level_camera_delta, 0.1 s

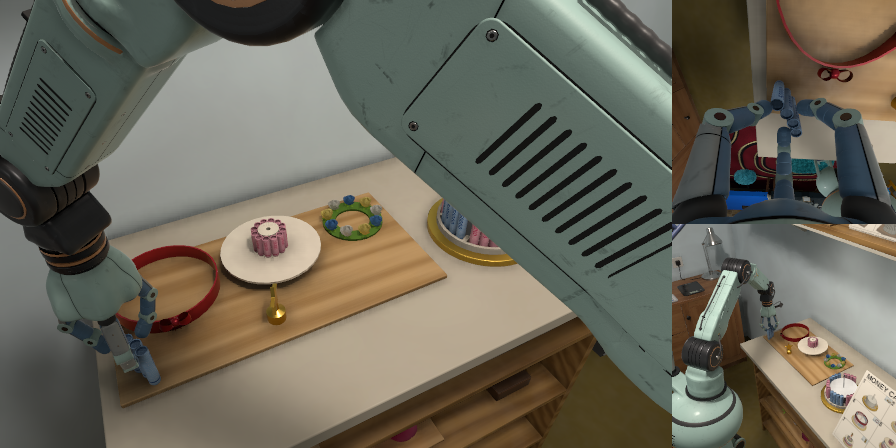R -274 478 361, 0 100 1, 100 0 1, 34, tips 0 -24 147, 22 13 147, -22 13 147. Base. Camera 552, -2 63 78, 100 3 0

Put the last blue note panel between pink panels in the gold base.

R500500500500500500479t500512500i490494500m511493500
